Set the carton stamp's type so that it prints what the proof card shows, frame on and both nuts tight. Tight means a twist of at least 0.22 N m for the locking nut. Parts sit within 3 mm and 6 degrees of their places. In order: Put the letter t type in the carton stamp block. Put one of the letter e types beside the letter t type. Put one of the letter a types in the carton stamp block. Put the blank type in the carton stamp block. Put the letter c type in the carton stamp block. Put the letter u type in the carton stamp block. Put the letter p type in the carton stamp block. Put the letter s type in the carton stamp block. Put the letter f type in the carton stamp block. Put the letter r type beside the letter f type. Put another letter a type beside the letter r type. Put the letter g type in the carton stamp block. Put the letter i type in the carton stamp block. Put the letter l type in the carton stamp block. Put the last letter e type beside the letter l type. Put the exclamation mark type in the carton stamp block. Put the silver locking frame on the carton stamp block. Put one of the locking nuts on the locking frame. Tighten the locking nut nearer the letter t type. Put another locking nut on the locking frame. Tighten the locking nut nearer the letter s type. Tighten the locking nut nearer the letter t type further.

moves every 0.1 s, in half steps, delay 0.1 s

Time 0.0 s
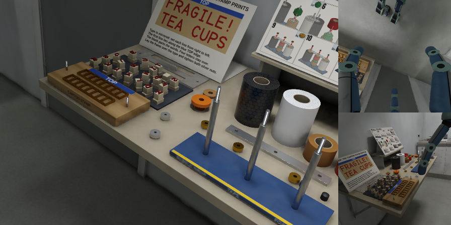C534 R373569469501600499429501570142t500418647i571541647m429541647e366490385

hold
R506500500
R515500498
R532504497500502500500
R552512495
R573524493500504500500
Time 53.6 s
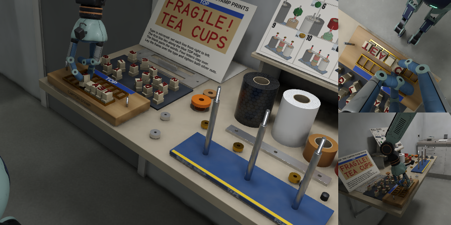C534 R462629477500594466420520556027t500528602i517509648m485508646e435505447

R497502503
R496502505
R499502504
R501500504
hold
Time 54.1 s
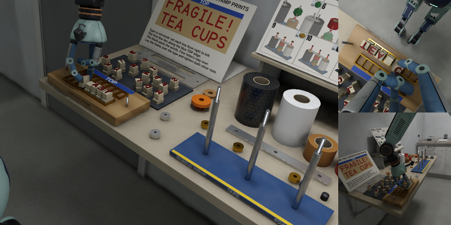C534 R462630477500594466420520556027t500528602i517509648m485508646e435506447

R502502501504500501500
R503504499510500501500
R504504495518500503500
R503504490524500505500
R504506489527500508500
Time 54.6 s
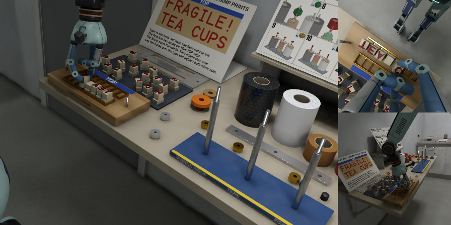C534 R462630477499596473419515557027t500528602i517509648m485508646e435504445

R505506489527500513500
R507506490527500513500
R506502494519500508500
R503500497
hold
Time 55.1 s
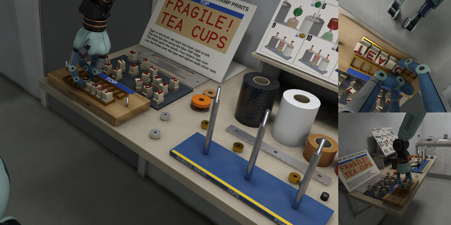C534 R463632475490599495419495558027t500528602i517509648m485508646e435501437

hold
Ri506504500m492505500
Ri508505500m493504499
Ri507504499
Ri506503499m493504499
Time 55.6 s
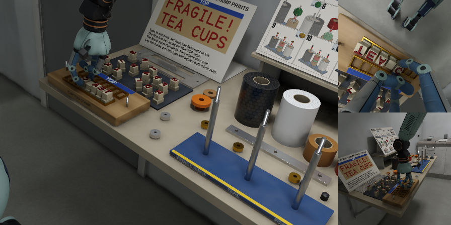C534 R463632475490599495419494558032t500528602i520512648m481511646e435501437

Ri501500499m497502501
hold
hold
Rm501499501
hold
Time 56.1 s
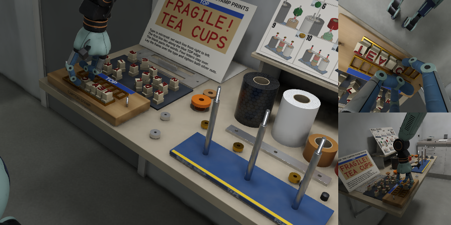C534 R463632475490599495419494558039t500528602i524513647m476514646e435501437

hold
R500494500
R500486500
R500478500
R500474500
R501478503500502500500
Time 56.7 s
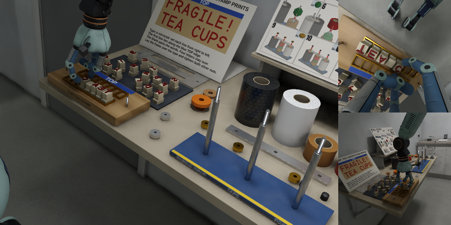C534 R463629475490599495419495558039t500528602i524513647m477513647e434500435

R506486508500504500500
R518492524498514499500
R532498545499524497500
R550500568499536496500
R562500584500544494500
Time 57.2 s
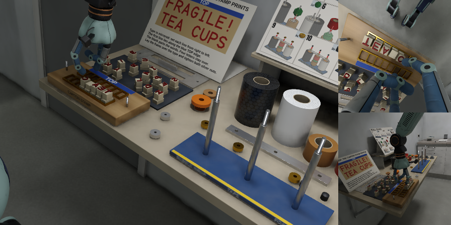C534 R467626480491599496425496566039t500528602i524513647m477513647e435501437

R570502593500550492500
R570504597500552492500
R570508597500552492500
R570516597502552492500
R567522588502548494500
